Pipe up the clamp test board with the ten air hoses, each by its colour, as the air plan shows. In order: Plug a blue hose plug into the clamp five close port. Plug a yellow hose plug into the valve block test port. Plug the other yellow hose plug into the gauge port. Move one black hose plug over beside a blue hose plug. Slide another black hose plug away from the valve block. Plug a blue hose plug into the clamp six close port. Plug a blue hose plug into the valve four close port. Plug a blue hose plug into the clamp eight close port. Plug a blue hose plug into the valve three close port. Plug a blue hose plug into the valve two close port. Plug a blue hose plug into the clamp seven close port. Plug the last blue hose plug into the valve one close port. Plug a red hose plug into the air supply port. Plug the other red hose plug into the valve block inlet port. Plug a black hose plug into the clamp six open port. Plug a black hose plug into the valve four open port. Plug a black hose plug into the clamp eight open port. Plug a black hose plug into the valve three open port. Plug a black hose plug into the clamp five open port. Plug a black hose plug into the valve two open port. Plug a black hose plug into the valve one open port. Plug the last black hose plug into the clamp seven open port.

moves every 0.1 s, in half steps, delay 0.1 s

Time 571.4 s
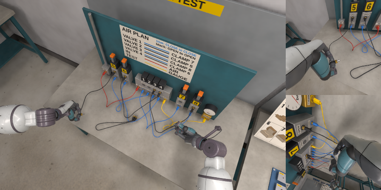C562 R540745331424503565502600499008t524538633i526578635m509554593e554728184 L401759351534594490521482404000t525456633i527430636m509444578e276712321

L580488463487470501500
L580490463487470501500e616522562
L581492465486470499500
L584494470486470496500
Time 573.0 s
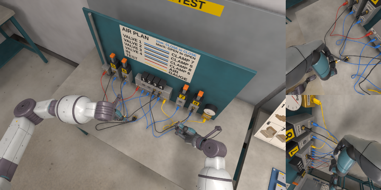C562 R540745331424503565502600498008t524538633i526578635m509554593e554728184 L469754345559581491571444458000t525456633i527430636m509444578e350723342

L561508562494482489500
L560506563495484491500e546502497
L558502564497484490500
L557504567497486490500
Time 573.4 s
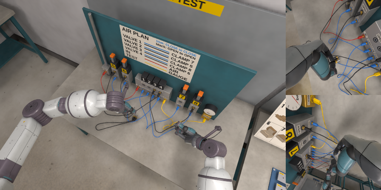C562 R540745331424503565503600498008t524538633i526578635m509554593e554728184 L482755358564577494572438470000t525456633i527430636m509444578e360723342

L554506573499492489500e543494495
L549504581502506492500
L542502580505516493500e536498494
L531502574506518494500
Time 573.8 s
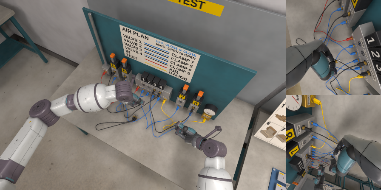C562 R540745331424503565503600498008t524538633i526578635m509554593e554728184 L493756373568573494569433471000t525456633i527430636m509444578e369721340

L524502560506514494500
L516496546506510494500
L508498527
L501500513504502498500
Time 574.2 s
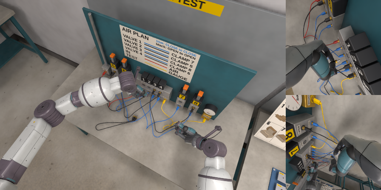C562 R540745331424503565502600498008t524538633i526578635m509554593e554728184 L498756384569571489564432464000t525456633i527430636m509444578e374721340

L500500504t500494497i501508496
Lt500496498i501505497
hold
L500500504502498499500
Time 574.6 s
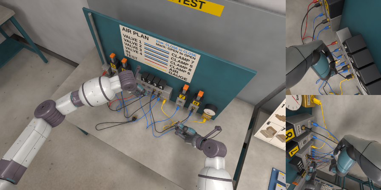C562 R540745331424503565502600498008t524538633i526578635m509554593e554728184 L498756385570571489563432463000t524456633i527430636m509444578e374721340

L503500510504496498500
L506502515505494497500
L508502518505494497500
L506502515504496498500
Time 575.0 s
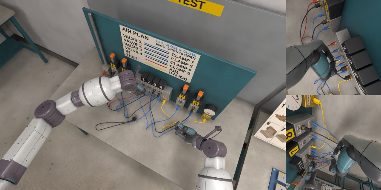C562 R540745331424503565502600498008t524538633i526578635m509554593e554728184 L499756387571570493563432463000t524456633i527430636m509444578e374721339

hold
L501500502
hold
hold
L502500504498500501500
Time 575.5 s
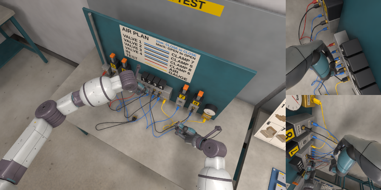C562 R540745331424503565502600498008t524538633i526578635m509554593e554728184 L500756389572570494563432463000t524456633i527430636m509444578e375721339

L501502506495500503500
L503502505493500504500
L505502504493500504500
L502502504495500503500
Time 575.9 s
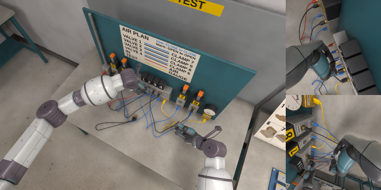C562 R540745331424503565502600498008t524538633i526578635m509554593e554728184 L500757389570571491565432466000t524457633i527430636m509444578e378720339

hold
hold
hold
hold
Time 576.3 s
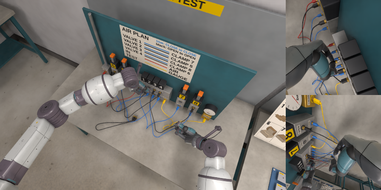C562 R540745331424503565503600498008t524538633i526578635m509554593e554728184 L500757390570571491565432467000t524457633i527430636m509444578e378720339

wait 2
L501498502
L502498504
L505498504
L504500507
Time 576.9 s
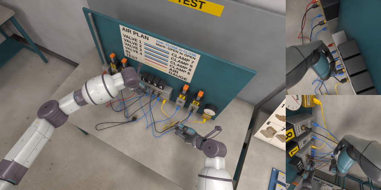C562 R540745331424503565502600498008t524538633i526578635m509554593e554728184 L500757390570571491565432466000t524457633i527430636m509444578e379719338

L505500509
L505502509
hold
hold
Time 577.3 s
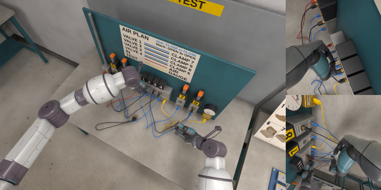C562 R540745331424503565503600498008t524538633i526578635m509554593e554728184 L502757391570571490565432466000t524457633i527430636m509444578e381719338

Lt501494498i501506497
Lt501493497i501507496
Lt502491496i502510495m500500501
L500500504t502485492i503515491
L503500505t503479489i504520487
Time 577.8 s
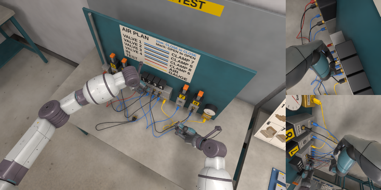C562 R540745331424503565502600499008t524538633i526578635m509554593e554728184 L502757391570571491565432466000t524457633i527430636m509444579e381719338

L504500507500498500500t503479488
L504498507t504478488i503522486
L503498510t504479488m500500499
L507498512
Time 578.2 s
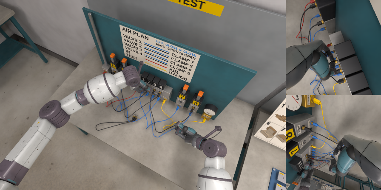C562 R540745331424503565502600499008t524538633i526578635m509554593e554728184 L502756392570571491565432467000t523456633i527430637m509444579e382719338

L506500511
hold
hold
L506502511e504490500
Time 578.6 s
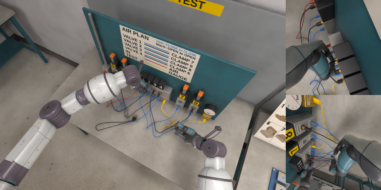C562 R540745331424503565503600499008t524538633i526578635m509554593e554728184 L503756393570571491565432467000t523455633i527430637m509444578e383718338

L508502514
L509502513
L508502511
L509500513
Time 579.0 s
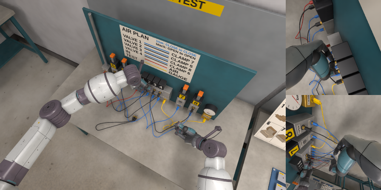C562 R540745331424503565503600499008t524538633i526578635m509554593e554728184 L503756394570571491566432467000t522455633i527430637m509444578e384717338

L510500515
L510500515
R504504503
hold
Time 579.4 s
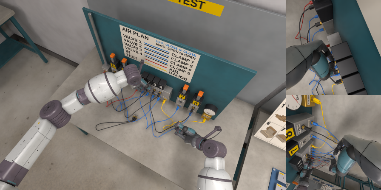C562 R539745331424503565503600499008t524538633i526578635m509554593e554728184 L503756394570571491566432467000t521455632i527430637m509444578e384717337

hold
L508500510
L505500504
L502500499
L500500496
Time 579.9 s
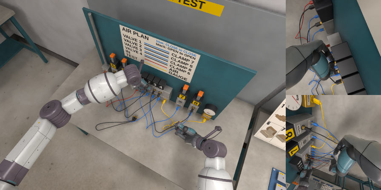C562 R540745331424503565503600499008t524538633i526578635m509554593e554728184 L503756394570571492566432467000t522455633i527430637m509444578e383717338

L500498496
L500498496
Lt504483491i504519488
Li504518488
Lt503486493i503515491
Lt501495498i501505497
Lt500501500i499500500
Li500499500
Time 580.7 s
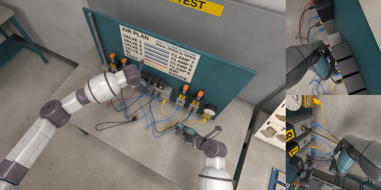C562 R540745331424503565502600498008t524538633i526578635m509554593e554728184 L503756394570571491565432467000t523456633i527429637m509444578e383717338

L501500497t500501500i500499500
Lt500501500i500499500
Lt500503500i500497500
Lt500507500i499492499m500501504
Li499490498m500501507
Lt501503500i499495498m500500507
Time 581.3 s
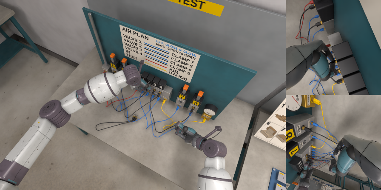C562 R540745331424503565502600498008t524538633i526578635m509554593e554728184 L503756393570571491565432467007t523461633i526423636m509445581e383717338

Li500500499m500500508
Li500502500m499500507
Lm499501506
hold
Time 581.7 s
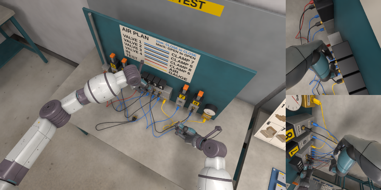C562 R540745331424503565502600498008t524538633i526578635m509554593e554728184 L503756393570571491565432467009t524463633i526421635m508445591e383717338

hold
L491492500
L482484501
L469476494
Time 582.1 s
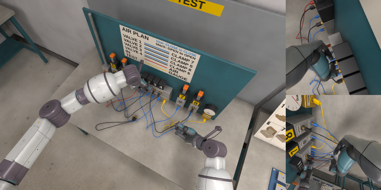C562 R540745331424503565502600498008t524538633i526578635m509554593e554728184 L501755393570571491565432467009t524463633i526421635m508446592e381717338

L460474485
L455476477
L459480475e449500512
L476490481
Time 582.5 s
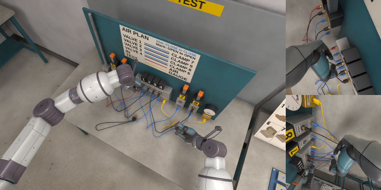C562 R540745331424503565502600498008t524538633i526578635m509554593e554728184 L493750389570571492565432467009t524463633i526421635m508446592e371718341

L492496493
hold
hold
L485498485504508503500t500502500i500498500
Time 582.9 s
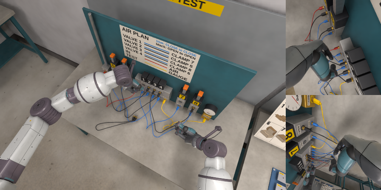C562 R540745331424503565502600498008t524538633i526578635m509554593e554728184 L492749388570571491565432467009t524463633i526421635m508446592e370718341

L469494469506516506500t500506500i499494500
L455494452508522510500t500509501i499491500
L451496445509528513500t500511501i498490500
L448496442512530514500t499511505i498490504e445492507
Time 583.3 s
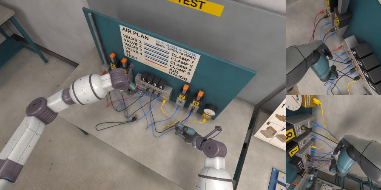C562 R540745331424503565502600499008t524538633i526578635m509554593e554728184 L484749380564576486564438454022t524471634i525412635m508446593e361718342

L449494444512532514500t498511510i498490509
L449494448509532513500t497510514i498493512
L451500452509532513500t498509514i498493514
L456500458510530515500t500509510i498490510
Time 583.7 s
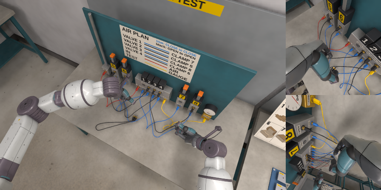C562 R540745331424503565502600498008t524538633i526578635m509554593e554728184 L473748369553582481557448436042t521485648i522400649m508446593e351717343

L462500464510530515500t502507505e465482503
L468500470509532509500i500496501
L469502476510534501500t500502500
L470506478509534500500
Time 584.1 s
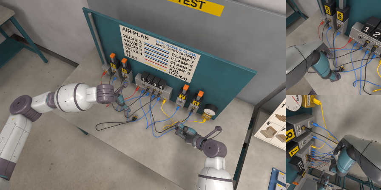C562 R540745331424503565502600498008t524538633i526578635m509554593e554728184 L466748362543587477544457421052t523492654i521392654m508446593e342715344

L469506481511532499500
L469508481511532499500t499500500
L471508480510534497500
L473508483510534497500e449498494
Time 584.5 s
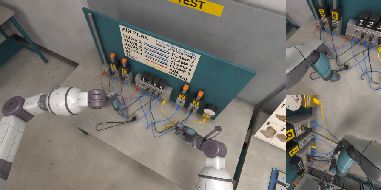C562 R540745331424503565502600498008t524538633i526578635m509554593e554728184 L459750358538589474523464410053t521492653i521392654m508446593e332716343

L474508487510532497500
L475512488511532499500
L476514490511532499500
L476516490510532497500
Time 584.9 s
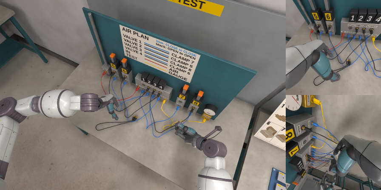C562 R540745331424503565502600499008t524538633i526578635m509554593e554728184 L454752355533591473501471404053t521492653i521392654m508446593e322716341

L475518488510532497500
L474518489510532497500
L475516488511532499500
L476518490510534497500e456498486
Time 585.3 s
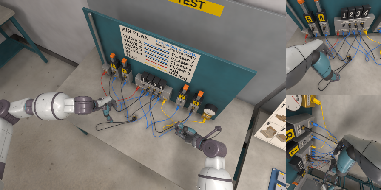C562 R540745331424503565502600498008t524538633i526578635m509554593e554728184 L449756353528592473479479405053t521492653i521392654m508446593e313718338

L476520490510534497500
L476520490510532497500
L479518491510532497500
L482518492511532499500
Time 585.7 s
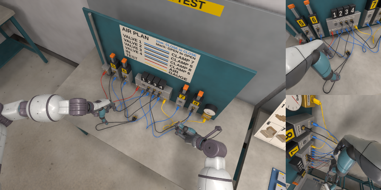C562 R540745331424503565502600498008t524538633i526578635m509554593e554728184 L444760351523594474457486411053t521492653i521392654m508446593e304718335

L484518491511532499500
L482518492507532496500
L481518494504534495500
L481522494503534494500
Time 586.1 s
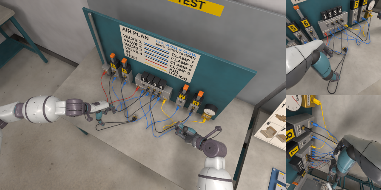C562 R540745331424503565502600498008t524538633i526578635m509554593e554728184 L440764349518595475437492423053t521492653i521392654m508446593e298719333

L481524494503534494500e469498485
L483524493503532494500
L483522493502534495500
L484526491502534495500
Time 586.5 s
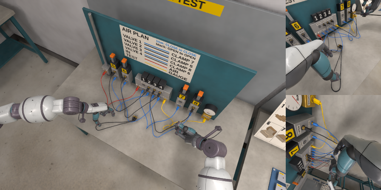C562 R540745331424503565502600498008t524538633i526578635m509554593e554728184 L437768348516595474420497440053t521492653i521392654m508446593e292719330

L484524495502532495500
L485522494502530495500
L489518497502526495500
L494516497500520496500
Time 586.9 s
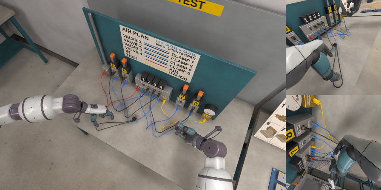C562 R540745331424503565502600498008t524538633i526578635m509554593e554728184 L433773346514595472409501459053t521492653i521392654m508446593e290721328

L496512497499514498500
L497506499500508500500
hold
L499500498
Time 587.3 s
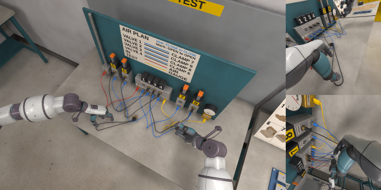C562 R540745331424503565502600498008t524538633i526578635m509554593e554728184 L433775346513595472406502465053t521492653i521392654m508446593e290721328

hold
hold
hold
L501506497500506500500
L502512495500510500500
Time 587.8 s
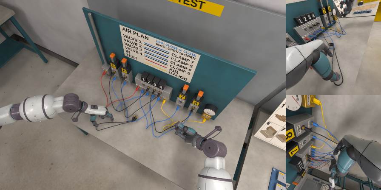C562 R540745331424503565502600498008t524538633i526578635m509554593e554728184 L433775346512595471406502466053t521492653i521392654m508446593e290722328

L502520495499516503500
L503524496499518503500e518504508
L504526498499518503500
L501524497498514501500
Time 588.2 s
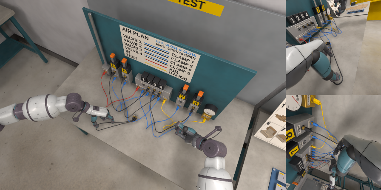C562 R540745331424503565503600498008t524538633i526578635m509554593e554728184 L433779345507595470403500477053t521492653i521392654m508446593e293723329

L499522498
L499520498
L498516501
L498512501
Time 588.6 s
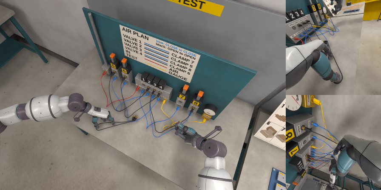C562 R540745331424503565503600498008t524538633i526578635m509554593e554728184 L433783344506595469402500481053t521492653i521392654m508446593e294725329

hold
hold
L490502503501496502500
L478500505501492502500
L466502509502486499500
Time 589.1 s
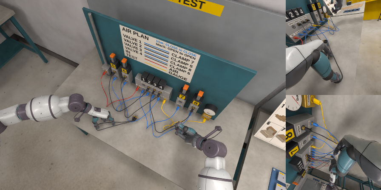C562 R540745331424503565502600498008t524538633i526578635m509554593e554728184 L432784345506595469402499479052t521492653i521392654m508446593e292725328

L460504510502484499500
L458504514500482500500
L460504515500482500500
L461502517500480500500
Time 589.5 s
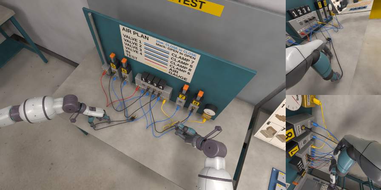C562 R540745331424503565502600499008t524538633i526578635m509554593e554728184 L424784348509595471405499468052t522491653i521392654m508446593e284722324

L458500519502476499500
L456500520502474499500t498502499e455476477
L458498519500474500500
L459500520500474500500
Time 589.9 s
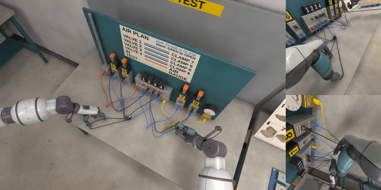C562 R540745331424503565502600499008t524538633i526578635m509554593e554728184 L416784351514595473412500452052t522491653i521392654m508446593e276718320

L461502517500474500500t499501500
L465504515500476500500
L470502512500478500500
L476502511502484499500t500501500
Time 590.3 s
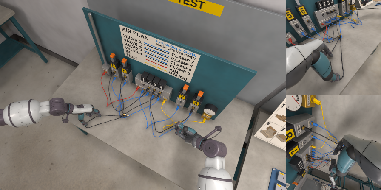C562 R540745331424503565502600499008t524538633i526578635m509554593e554728184 L409784355519595476422500438052t521492653i521392654m508446593e269716315

L482502508502488499500
L490502503t500501501
hold
Lt499502501
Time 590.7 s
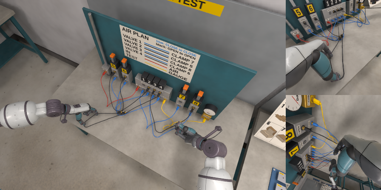C562 R540745331424503565502600499008t524538633i526578635m509554593e554728184 L406784356521595477427500432052t522491653i521392654m508446593e267715314

L500502500i500501501
Li500501500
Lt499504499i500502500
L496502500500498500500t500494500i501509500m500500498
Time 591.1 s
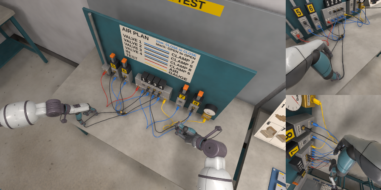C562 R540745331424503565502600498008t524538633i526578635m509554593e554728184 L406784356521595477427500432052t522491654i521393655m508446593e267715314

L489502504500496500500t500484499i501518499m501500496
L480502509502492499500t500482499i501519499
L471504514502488499500t499490499i500509497m500500496
L467504514500486500500t498512500i499484501m500500504
